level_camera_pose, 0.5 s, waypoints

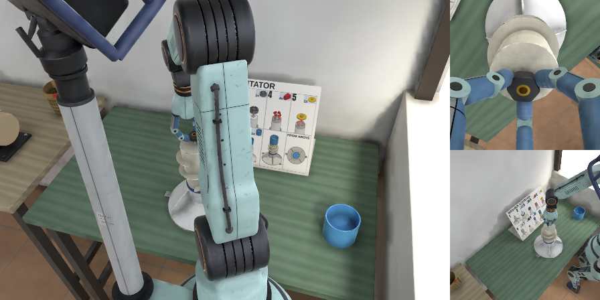R -130 682 776, 0 100 1, -13 1 -99, 26, tips 0 -22 146, 17 10 146, -19 10 145. Base. Camera 976, -5 69 72, 100 7 0
R467670444500600501487501401026t500500500i500500500m500500500 B500500500

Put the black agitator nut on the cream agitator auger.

R468671444500600501487501401011t500514494i488490493m513489493
